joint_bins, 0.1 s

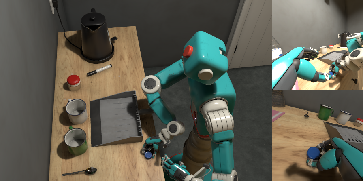R joints 82 -9 -107 105 -156 97 -21, 298 138 810, 28 53 -80, 88 -48 0, 18, tips 10 11 82, 10 48 83, 4 29 45, -6 27 40, -14 26 36. L joints -1 37 58 117 121 -95 5, 231 245 960, 2 -84 -54, -87 25 -42, 52, tips 9 0 82, 14 -62 83, 3 -62 83, -8 -62 80, -19 -63 71. Torso joints 270. Camera 415 691 1916, -8 -63 -78, -99 12 0

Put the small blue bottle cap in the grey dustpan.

125 131 137 133 126 135 120 10 128 128 128 128 128 128 128 128 128 128 128 128 128 128 128 128 127 128 130 128 129 129 208 128 128 128 128 128 128 128 128 128 128 128 128 128 128 128 128
